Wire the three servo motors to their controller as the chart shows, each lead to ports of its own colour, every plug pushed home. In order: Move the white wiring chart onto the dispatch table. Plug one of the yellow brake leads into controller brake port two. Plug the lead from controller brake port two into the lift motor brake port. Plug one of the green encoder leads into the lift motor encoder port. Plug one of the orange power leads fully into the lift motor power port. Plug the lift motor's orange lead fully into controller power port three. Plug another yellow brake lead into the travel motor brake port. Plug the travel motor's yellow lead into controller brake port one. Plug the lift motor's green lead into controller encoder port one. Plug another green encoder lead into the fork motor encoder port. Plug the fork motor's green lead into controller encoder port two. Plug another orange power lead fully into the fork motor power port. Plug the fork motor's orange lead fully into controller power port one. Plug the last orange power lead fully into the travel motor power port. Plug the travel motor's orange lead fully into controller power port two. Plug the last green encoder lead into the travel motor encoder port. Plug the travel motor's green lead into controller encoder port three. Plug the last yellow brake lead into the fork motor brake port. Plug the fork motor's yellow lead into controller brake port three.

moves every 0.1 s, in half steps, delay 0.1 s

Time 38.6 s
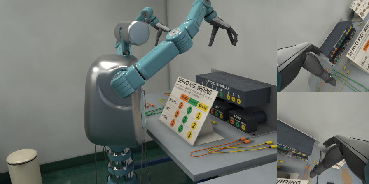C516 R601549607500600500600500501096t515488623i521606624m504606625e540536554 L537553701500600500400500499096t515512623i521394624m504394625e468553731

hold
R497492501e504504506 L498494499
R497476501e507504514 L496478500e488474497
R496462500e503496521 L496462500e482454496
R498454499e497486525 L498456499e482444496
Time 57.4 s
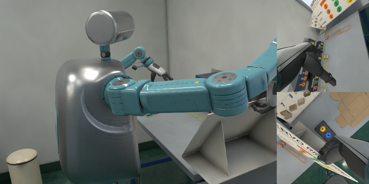C516 R596590485469555577517583447000t515537624i521549625m505551624e549558418 L523605632512597522412500547096t515512623i521394624m504394625e435593638

R500560500
R497560499
R499548498
R499528498
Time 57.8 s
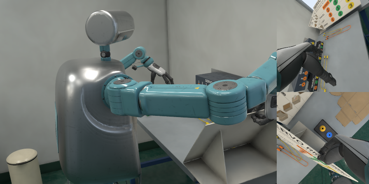C516 R596601485473555579514584447000t515537624i521549625m505551624e548563415 L523605632512597522412500547096t515512623i521394624m504394625e435593638

R500510500
hold
hold
hold
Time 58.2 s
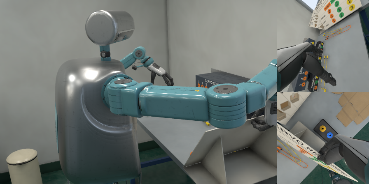C516 R596605485473555579514583447000t515537624i521548625m505551624e548565415 L523605632512597522412500547096t515512623i521394624m504394625e435593638

R501510502499500503500
R501520502495500506500
R501524502495502506500
R501520502497502505500
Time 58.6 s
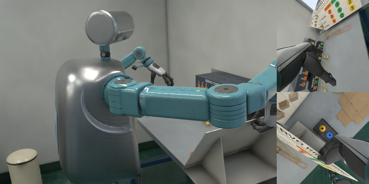C516 R596607485472556578513583445000t515537624i521548624m505551624e549565416 L523605632512597522412500547096t515512623i521394624m504394625e435593638

R500514500
R500512500
R500512500
R500510500
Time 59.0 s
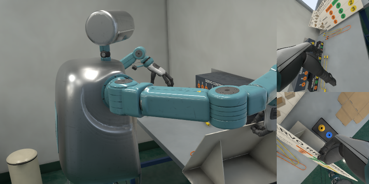C516 R596611485472557577511582444000t515537624i521548625m505551624e550566417 L523605632512597522412500547096t515512623i521394624m504394625e435593638

R500506500
hold
hold
R500500500t505529486
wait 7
Rt504528487i498482490
R500500500500500500500t502514495i499491496m500497499
Rt500499500i501500500m500501500
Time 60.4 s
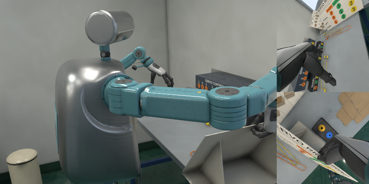C516 R596612485472557577511582444000t515536624i521548624m505551623e550567417 L523605632512597522412500547096t515512623i521394624m504394625e435593638

Ri500501500
Rt500499500i500502500m500502500
Rt500499499i500502499m500503500
Rt500498499i500503499m500504500
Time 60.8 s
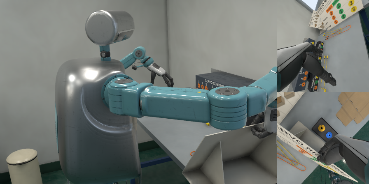C516 R596612485472557577511582444002t515534624i521550625m505552623e550567417 L523605632512597522412500547096t515512623i521394624m504394625e435593638

Rt500492500i501515500m500510501
Rt500488500i500519501m500515501
Ri499517501m499515501
Rt500495500i499509501m499510501
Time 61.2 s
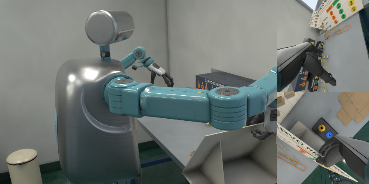C516 R596612485472557577511582444021t515526624i522563624m505563624e550567417 L523605632512597522412500547096t515512623i521394624m504394625e435593638

hold
hold
hold
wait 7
R502490493492498496500
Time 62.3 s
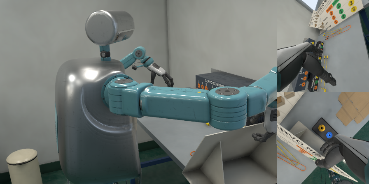C516 R596612485472557577511582444036t515521624i521572625m504572625e550567417 L523605632512597522412500547096t515512623i521394624m504394625e435593638

R505474484482496489500
R508462479474496485500
R507456477472496484500
R507456477472496484500
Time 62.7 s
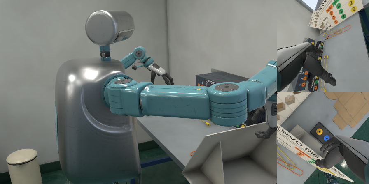C516 R598608482474567570517574435036t515521624i521572625m504572625e550563418 L523605632512597522412500547096t515512623i521394624m504394625e435593638

R508460479474496485500
R506474486482496489500
R502488493
hold
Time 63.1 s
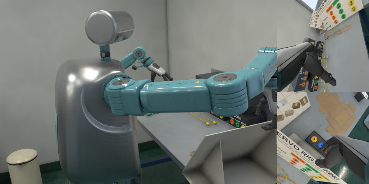C516 R599600477480580557526560424036t515521624i521572625m504572625e550558419 L523605632512597522412500547096t515512623i521394624m504394625e435593638

hold
hold
Rt500499501i500503501m500499500
Rt500491502i499511502m500490494
Rt500479502i497523501m501478478
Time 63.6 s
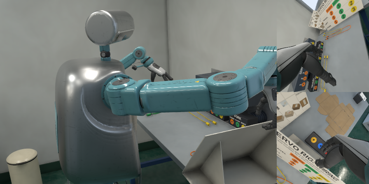C516 R599600477480581556527559424038t515520624i521574626m504571625e550558419 L523605632512597522412500547096t515512623i521394624m504394625e435593638

Rt500472499i495527498m502474460
Rt500477497i495520496m501485462
Ri498510497m501495478
Ri499503499m501498492
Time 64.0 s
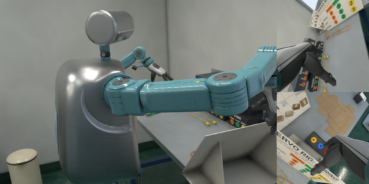C516 R599600477480581556527559424067t515491624i516603625m506544582e550558419 L523605632512597522412500547096t515512623i521394624m504394625e435593638

Rm500499494
Ri499499500
R501496496496496501500t500505501i499492501
R502488485492488502500t500511501i500489501
